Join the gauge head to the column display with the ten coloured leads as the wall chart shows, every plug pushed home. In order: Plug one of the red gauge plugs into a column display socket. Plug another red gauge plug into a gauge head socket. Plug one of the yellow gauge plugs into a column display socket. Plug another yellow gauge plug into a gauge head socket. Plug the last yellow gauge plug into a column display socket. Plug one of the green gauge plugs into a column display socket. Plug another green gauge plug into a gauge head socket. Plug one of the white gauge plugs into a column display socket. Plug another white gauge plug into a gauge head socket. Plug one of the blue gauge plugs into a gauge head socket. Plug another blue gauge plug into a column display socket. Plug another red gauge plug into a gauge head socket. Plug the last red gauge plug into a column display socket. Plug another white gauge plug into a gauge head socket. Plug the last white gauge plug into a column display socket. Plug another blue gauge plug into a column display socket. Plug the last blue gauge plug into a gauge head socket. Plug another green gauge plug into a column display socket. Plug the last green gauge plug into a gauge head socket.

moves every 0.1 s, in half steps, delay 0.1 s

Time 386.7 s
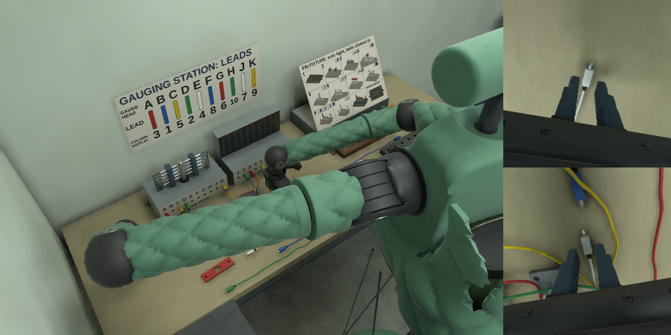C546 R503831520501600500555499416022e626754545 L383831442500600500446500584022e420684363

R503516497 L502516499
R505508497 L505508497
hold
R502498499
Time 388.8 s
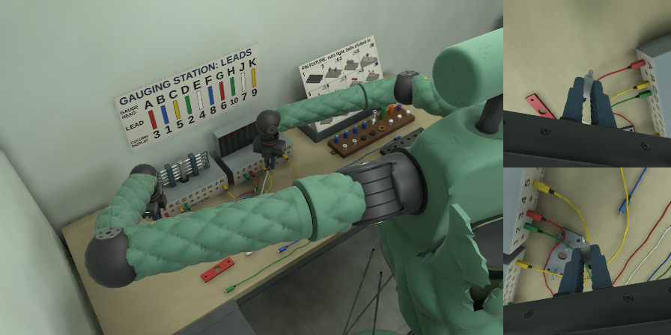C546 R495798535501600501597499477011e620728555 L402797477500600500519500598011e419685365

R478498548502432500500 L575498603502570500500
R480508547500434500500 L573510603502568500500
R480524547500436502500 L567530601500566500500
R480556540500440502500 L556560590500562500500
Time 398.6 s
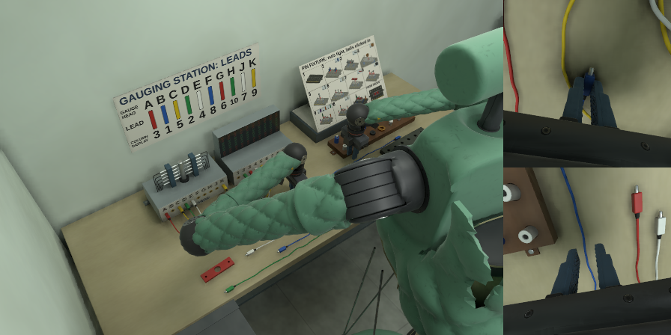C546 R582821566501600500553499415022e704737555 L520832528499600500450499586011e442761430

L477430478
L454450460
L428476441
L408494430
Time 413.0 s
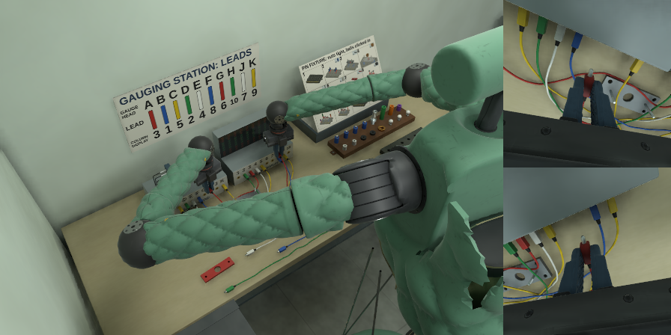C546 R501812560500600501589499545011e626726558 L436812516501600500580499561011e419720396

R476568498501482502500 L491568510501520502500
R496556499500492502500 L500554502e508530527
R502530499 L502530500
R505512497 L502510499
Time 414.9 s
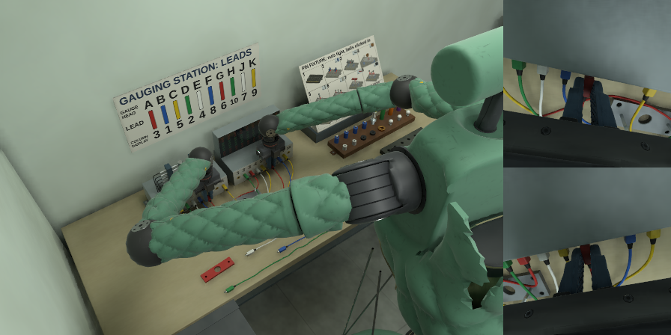C546 R498826559500600500585500553011e621733553 L435826519500600501585500553011e421726400

R502504499 L501502502
R502500500 L501500504
R499498504 L499498506
R496496507 L496498507
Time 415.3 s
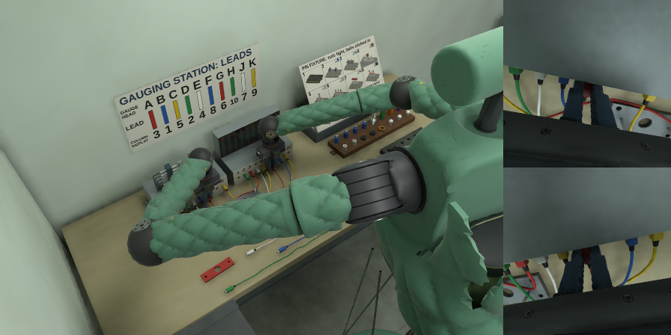C546 R497827560499600500585500553011e620734553 L434827520500600501585500553011e421727401

R496496507 L496498509
R496496507 L497498512
R496496509 L497498512
R495496511 L497498514
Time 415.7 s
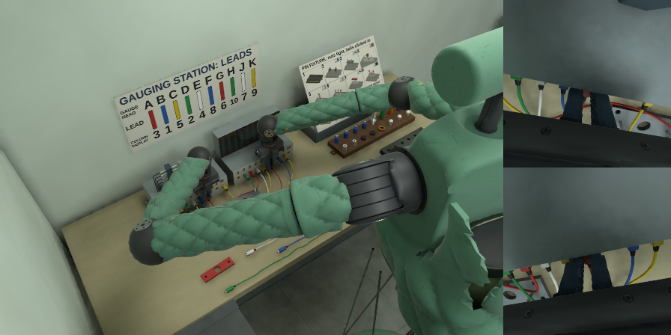C546 R496826561500600500585500553011e618734552 L433827521500600500584500554011e422728403

R495496511502500500500 L494498515
R495496511 L497498514
L498498510
R499494506
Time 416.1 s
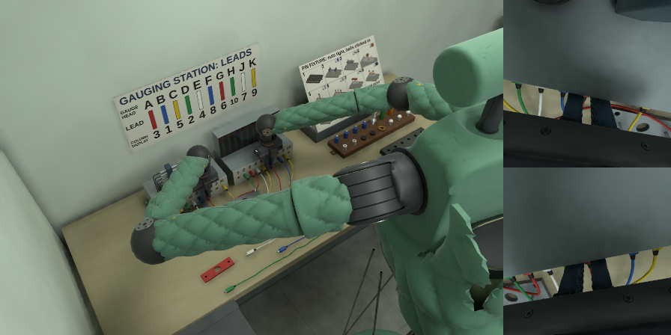C546 R496826562500600500585500553011e617734552 L432827522500600499584500554011e422729404

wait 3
R499496506
R498496508
R496496509
hold
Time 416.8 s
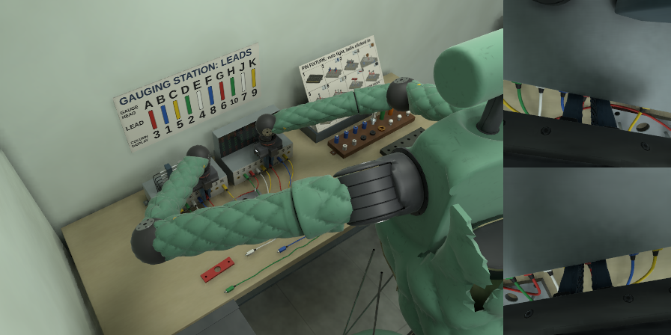C546 R496826562501600500585500553011e616734551 L432827522500600499584500554011e422729404

hold
R500496506 L500500506
R504496501503500503515 L504500501504500501515
R504496499503500503507 L504500501504500501507
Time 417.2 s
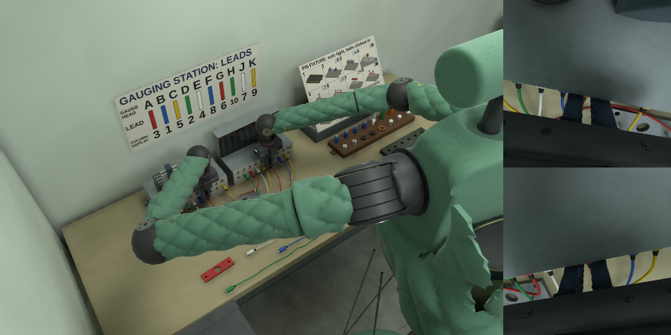C546 R496826562500600500585500553011e617734552 L432827522500600499584500554011e422729404

hold
hold
L506492493
R505492495500500500500
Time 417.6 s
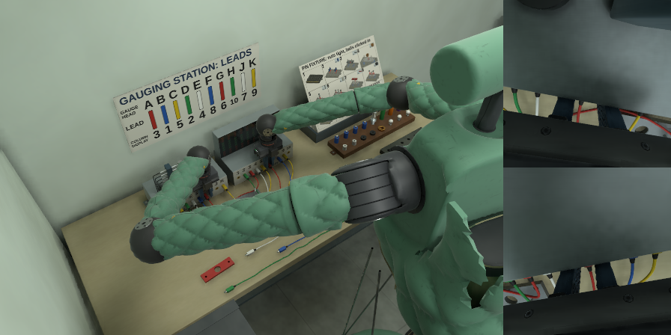C546 R496827563500600501585500553018e618733553 L432828523500600501584500554018e422728403

R505492495 L503492495
R506482491 L506480491
R510468486 L512466486
R520456476 L518454476
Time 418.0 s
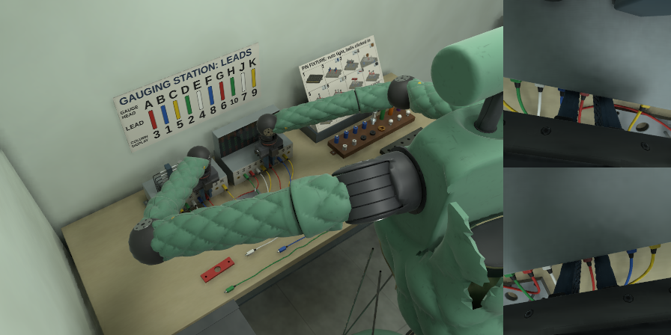C546 R496824561500600501585500553018e620731554 L433825521500600501584500554018e421726401

R534454469500504500504 L525452467500498500504
R557464471500512500500 L530464456500488500500
R576482476500524500500 L534486449500474500500
R598496477498538500500e579522514 L540496440500460500500
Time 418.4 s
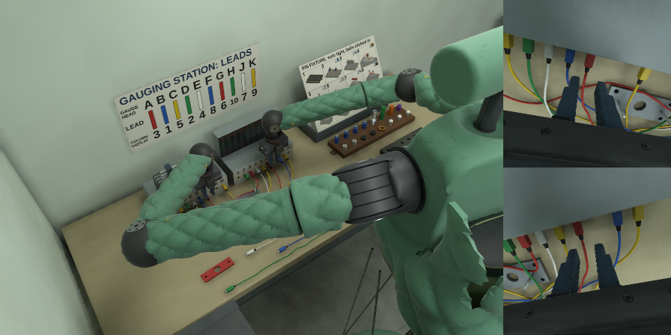C546 R505817556500600501588500548022e631729559 L438818513500600501581500558022e419720394

R611502478498550500500 L543496435500450500500
R621504479500556500500 L549494430499444498500
R623500477500556500500 L552494431500444498500
R626498476498556500500 L552496433500444500500
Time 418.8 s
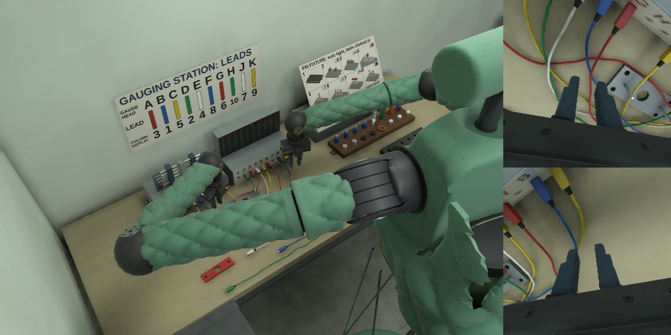C546 R528817552500600502599500513022e655732562 L448817499500600501554499584022e419713384

R626496476498556500500 L554500433500442500500
R623496479500556500500 L556500434498442500500
R623498479500556500500 L556500434500442500500
R623500479499554498500 L554498433500444500500
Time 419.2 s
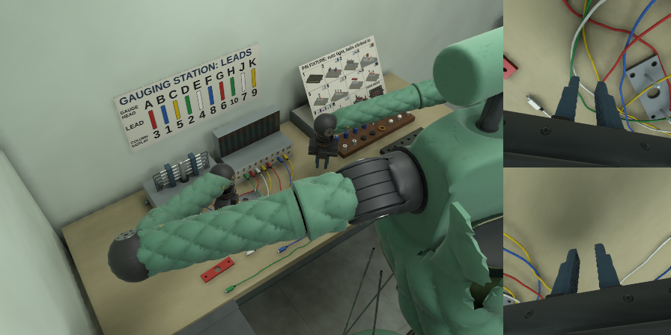C546 R555817547500600502596501472022e682735560 L459818485499600501515500599022e419707378

R623500479499554498500 L550498430500444498500
R625502478498556500500 L549500430500442500500
R618504480500556500500 L548504434500444500500
R603512483500552500500 L546510441498446500500
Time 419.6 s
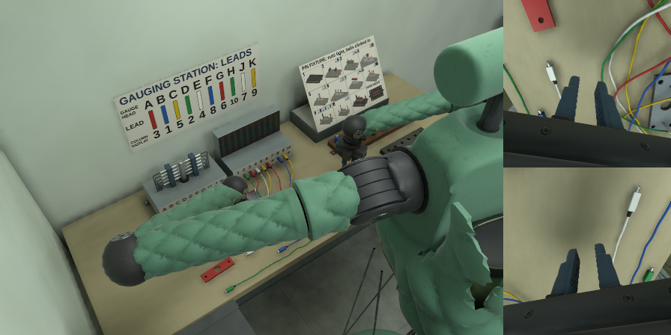C546 R581817543500600501577500436022e707737553 L470818471499600501473499596022e419701372

R578516485500544500500 L536514453498454500500
R550514490500530500500 L522514468500468500500
R526510494500518498500 L513508483500482500500
R509504498 L506502493
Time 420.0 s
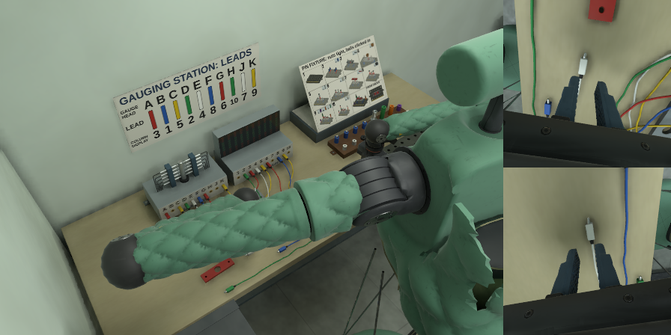C546 R595820540500600501556501417022e718740548 L476821462499600500447499585022e419701371

L503498497500498500500
hold
R505496497 L504496499
hold
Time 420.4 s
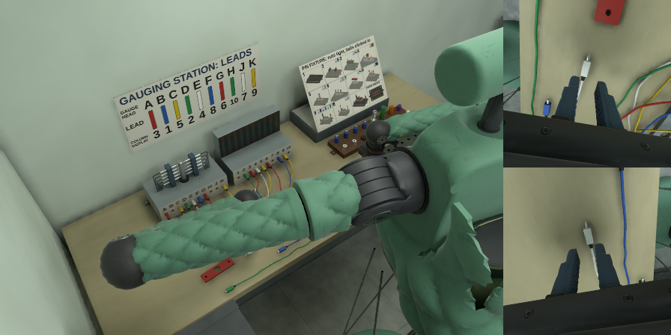C546 R596821540501600501555500416022e719740548 L476821462499600500445499584022e419701371

hold
R503512497 L503514497
R505528495 L501532494
R503542497 L501544496
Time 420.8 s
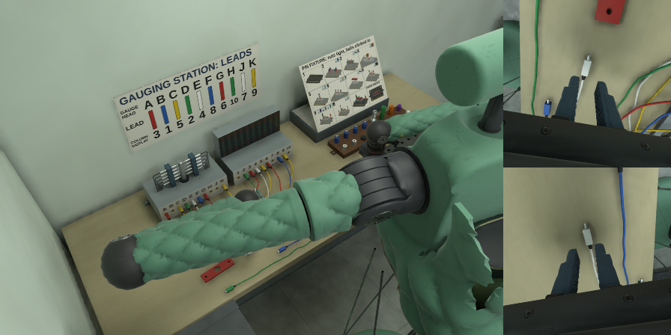C546 R596823540501600501555500416022e719741547 L477824462499600500445499584022e419703371

R502546499 L502546499
R502542500 L502542500
R504532499 L500532500
R504520499 L500520498
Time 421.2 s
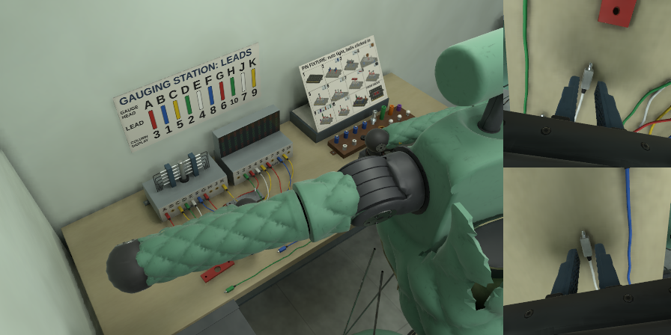C546 R596832540501600501555500416022e718745545 L476833462499600500445499584022e420710373

R504510499500500502500 L501508496
R502504499 L503502497
hold
hold
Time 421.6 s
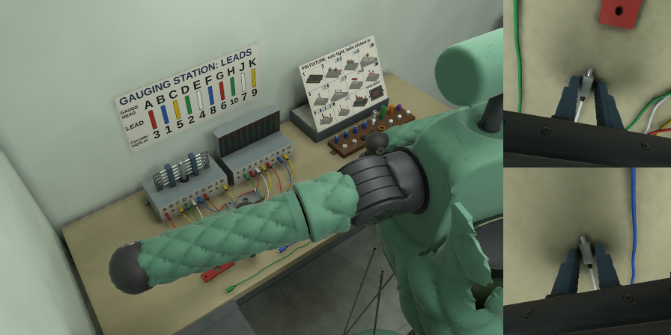C546 R596835540501600500555500416022e718746545 L477836461499600500445499584022e420711373

R502498499500500500478 L500496498500500500478
hold
hold
hold
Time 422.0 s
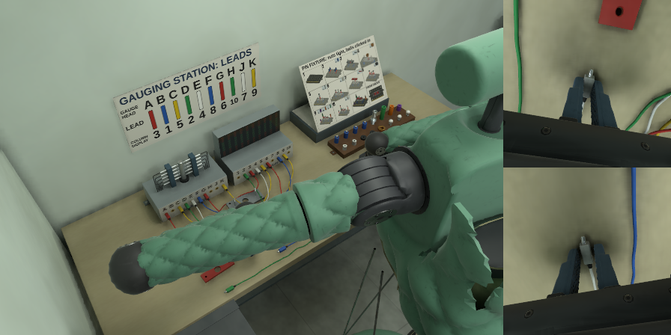C546 R596835540501600500555500416011e718746545 L476836461499600500445499584011e420710373

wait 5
L500498498
hold
hold
hold
R502476499 L502474499
R498448500500498500500 L500446500
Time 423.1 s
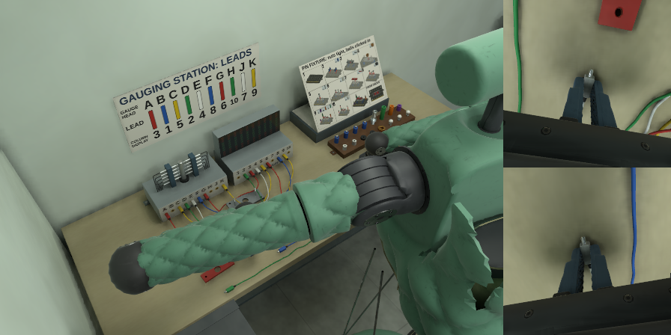C546 R596834540501600500555500416011e718745545 L476835461499600500445500584011e420709373

R484412506500492500500 L495410511500508500500
R464390512500482500500 L492388525500520500500
R430394515500466500500 L482390547500534500500
R402418519500452500500e395460556 L471414567500548500500
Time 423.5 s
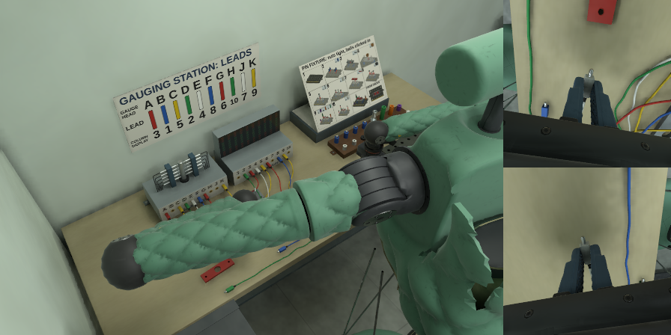C546 R591816541500600501562500422011e712737552 L474816465499600500454499589011e419698371

R384452527500446500500 L464450578500556500500
R378478533500444500500 L461476581500558500500
R379494531500442500500 L461490581500560500500
R380496526502442500500 L463492581500560500500e499554551
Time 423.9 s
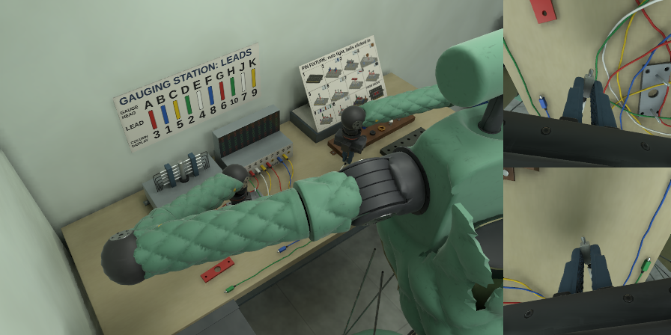C546 R566808548501600500588499452011e686732561 L466807482500600500493500600011e418705377

R385492523501444502500 L466494580500558500500
R383490522501442502500 L467496582502560500500
R385494525500442502500 L467500580501560502500
R382498528500442502500 L466498584501560502500
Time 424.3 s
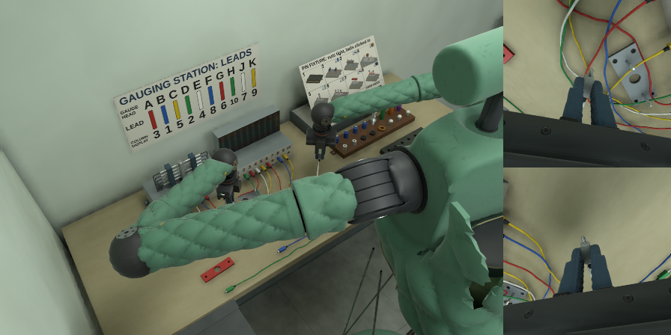C546 R540807553501600501600499493011e661728564 L457807499500600500535499594011e419715387

R381500532502442500500 L465500588500558500500
R381502530502444500500 L467504589500558500500
R400518522501448502500 L473518576501554502500
R419536519501452502500 L479538559501548502500
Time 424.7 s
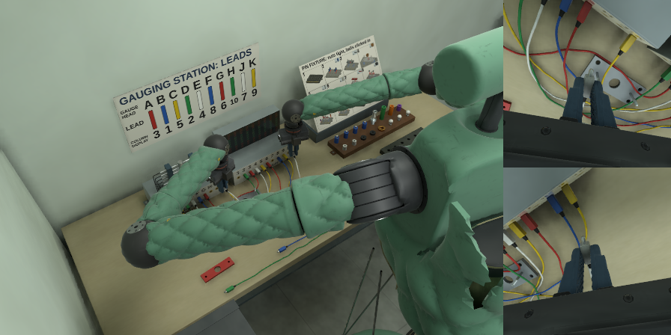C546 R514808560501600500594499534011e636726561 L450809518501600500571499570011e421724400

R452558511501468502500 L489558534502534500500
R479568503501482502500 L496566516502518500500
R498554501 L499552504501508502500
R502530500 L502532500
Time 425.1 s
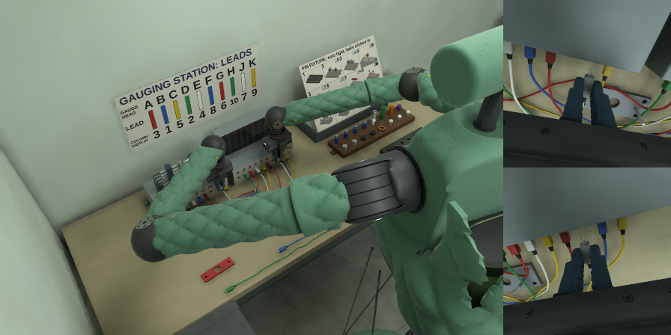C546 R504821562500600501585500553011e628731557 L446822525501600500584499554011e423731406

R504512499 L502512499
hold
hold
hold
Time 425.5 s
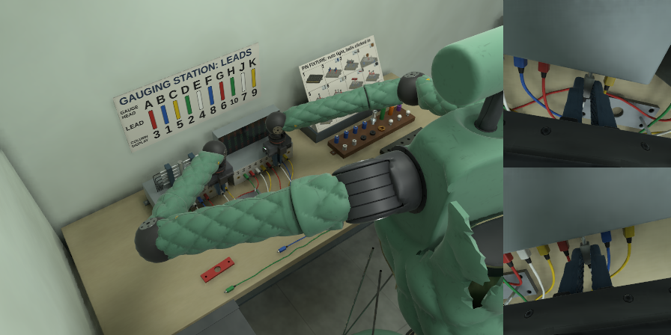C546 R504824562499600501585500553011e627732556 L447825526500600501585500553011e423732406

R502500500 L500500498
R502504500 L502504499
R502506500 L502506499
R500504500 L502506499
R498502501 L502504500
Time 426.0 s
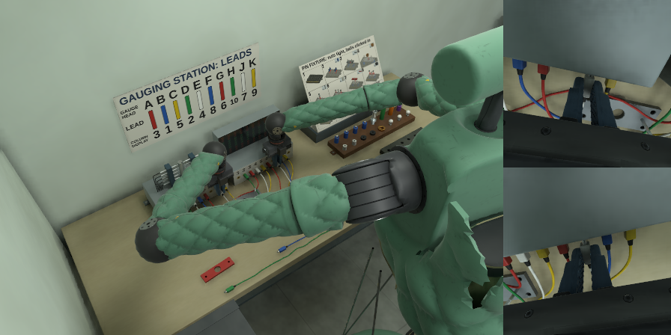C546 R504825563499600501585500553011e627733556 L446826526500600501585500553011e424733406

R497502503 L500504502
R499502506 L499500504
R498500508 L498498508
R496496507 L498494510
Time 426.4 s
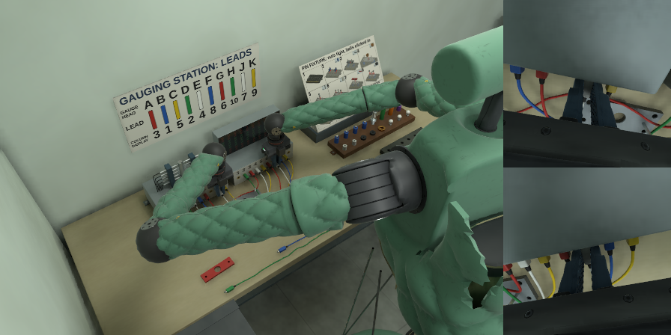C546 R503827564499600501585500553011e625733555 L446828526500600501585500553011e424734407

R496496507 L496494509
R496498507 L496498509
R496496509 L496498509
R495496513 L493496511
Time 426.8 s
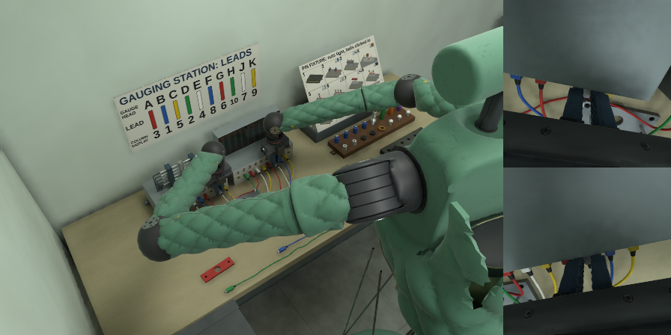C546 R502826565500600501585500553011e624733554 L445827528500600500585500553011e424734409

R494496515 L493496513
R495498513 L493496513
hold
hold
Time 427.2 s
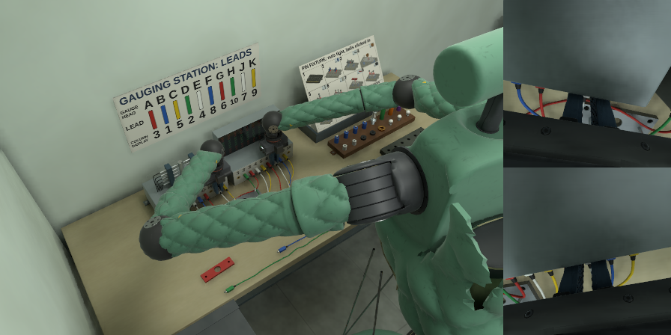C546 R501826566500600500585500553011e622733554 L444827529501600500585500553011e425735410

R501498504 L500496502
R504498501502500500515 L502496499502500500515
R504498501502500500507 L502496499502500500507
hold
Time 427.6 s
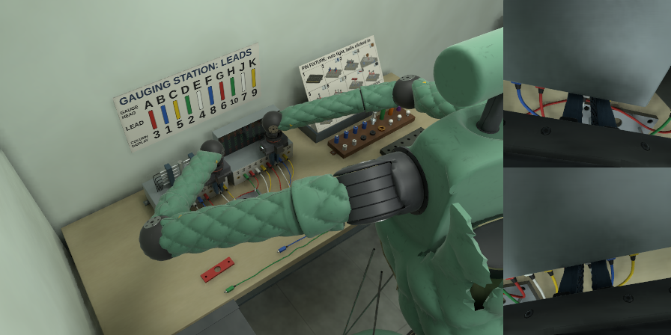C546 R501826567500600500585500553023e623733554 L444827529501600500585499553011e424735410

R504496499
hold
hold
R505492497 L503492495
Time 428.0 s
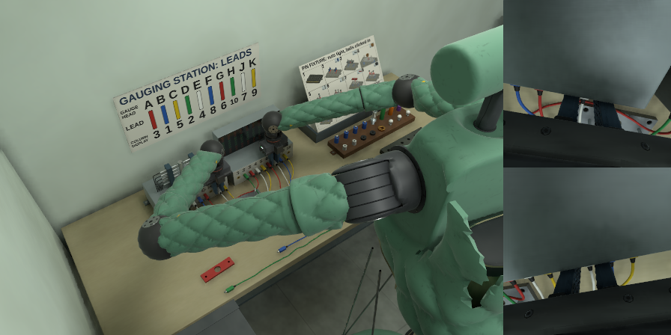C546 R501827567500600501585500553018e623733555 L444827530500600501585499553018e424734409

R506480493 L504480491
R512466486 L508464485
R523456475 L517452471
R537458466500502500504 L531452458500496500504
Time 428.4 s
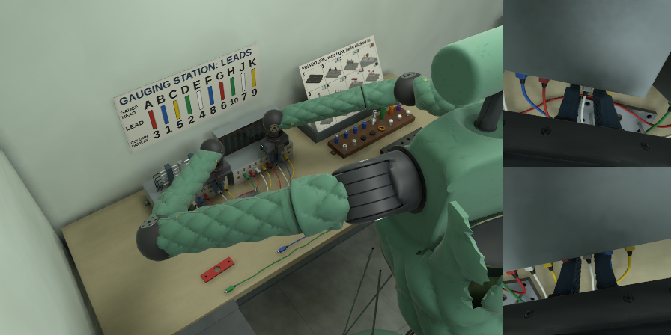C546 R503822565500600501585500553018e627730557 L445823527500600501585499553018e423731406

R562470468500512500500 L539466452500488500500
R584486476500524500500e569514513 L545484453500478500500
R610498482500536500500 L552494447500466500500
R628500483498546500500 L561496439500456500500
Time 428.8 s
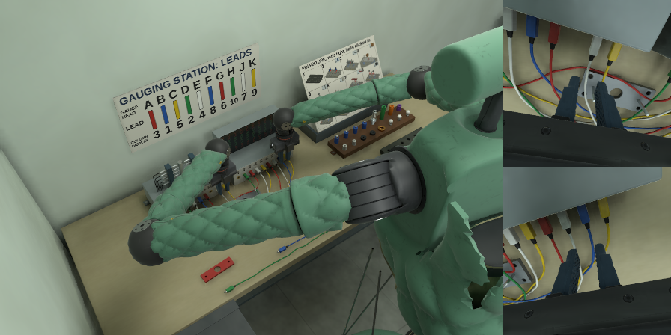C546 R517817559500600502591500542022e644730561 L453817517500600501578499563022e421727399

R634500482498552500500 L564496434498452500500
R635500478500554500500 L567496432499450498500
R634502476500554500500 L567496432500448500500
R634500474498554500500 L565498432500448500500
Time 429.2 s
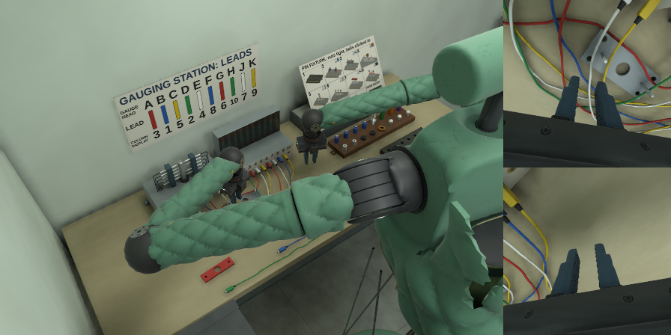C546 R545818555500600502600500506022e672732562 L466817503500600501551499586022e421724391

R632496473498554500500 L564498434500450500500
R635494472498554500500 L564500434500450500500
R636494474500552498500 L566500434500450500500
R640496475500552498500 L567498432500450498500
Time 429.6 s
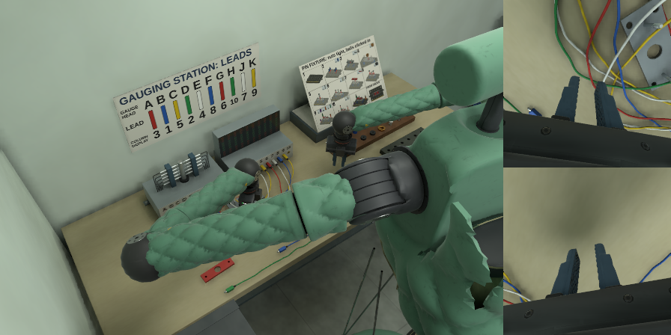C546 R573817550500600501594501467022e700734557 L480817489499600501516499599022e421722385

R636498476498552500500 L565498430500450498500
R631500479498552500500 L561500431498450500500
R634506482500554500500 L562502433498448500500
R628510483500552500500 L560504441500450500500e503512495
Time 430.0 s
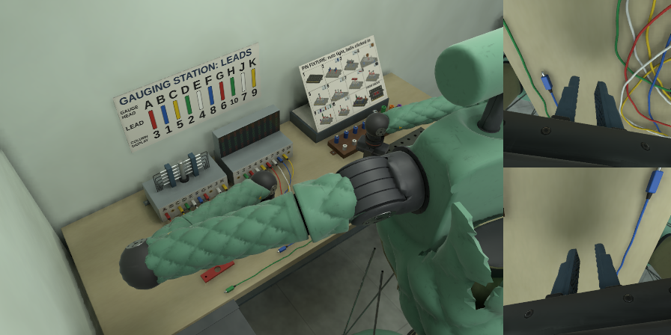C546 R602817545500600501575500434022e728733546 L494817475499600500479499598022e421721380

R616516482498550500500 L557512446500454500500
R593518482500542500500 L546516456500460500500
R559514488500528498500 L530514470500472500500
R530506495500516498500 L515510483500484500500
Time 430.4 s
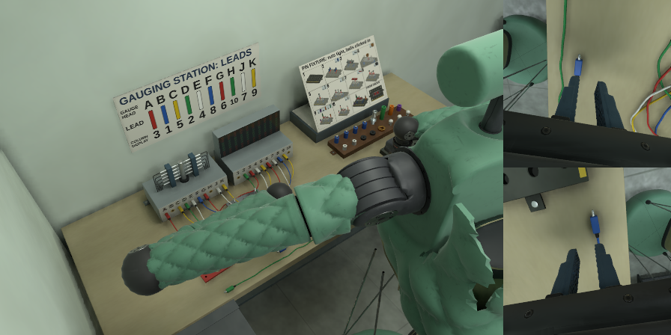C546 R624821541500600501549500413022e746732535 L505820464499600501449499586022e422724378

R511502499
hold
hold
hold
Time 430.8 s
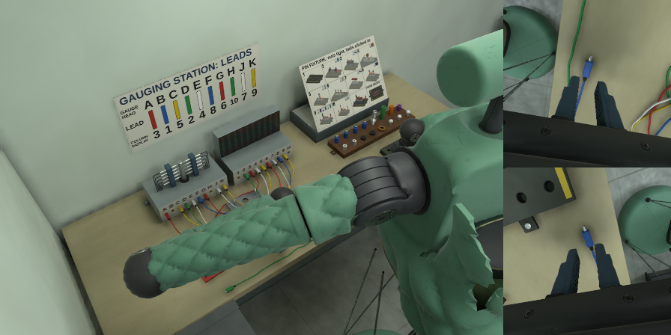C546 R626822541501600500545500411022e747732534 L505821464499600501445499584022e422725378

R503514497500492500500 L503514497500502500500
R503532495500486500500e490506506 L501530496
R503546495500484500500 L500546498500504500500
R502548500500490500500 L502548500
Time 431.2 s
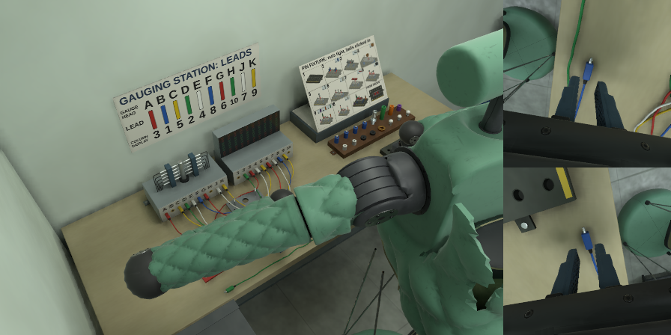C546 R626826541501600500550500414022e746733534 L505826463499600500446499584022e423728378

R502544500500494500500 L504542501
R500530498500498502500 L504530499
R501516496 L502518499
R503508497 L502510499
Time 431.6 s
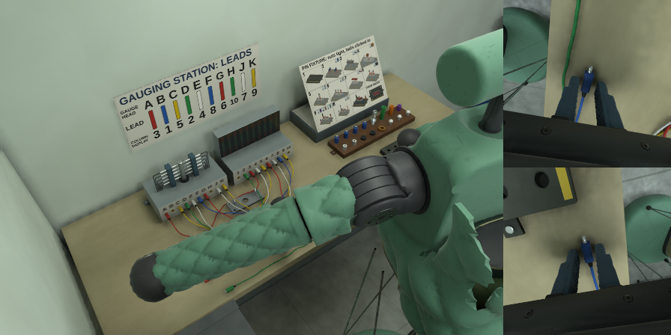C546 R626835541501600500554499416022e744736534 L505835464499600500447499585022e425732379

hold
hold
R502498500500500500478 L502498499500500500478
hold
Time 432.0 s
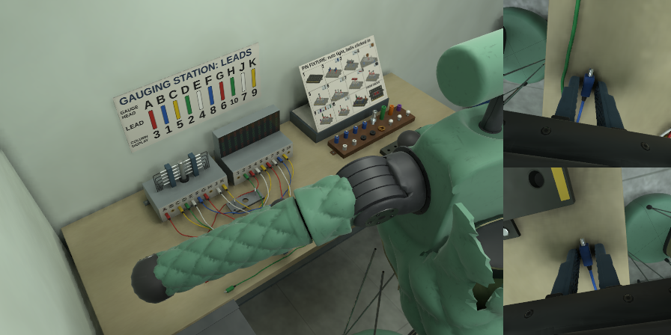C546 R626835541501600500554500416022e744737534 L505836463499600500447499585022e425733379

hold
hold
hold
hold
R501476496 L502474499
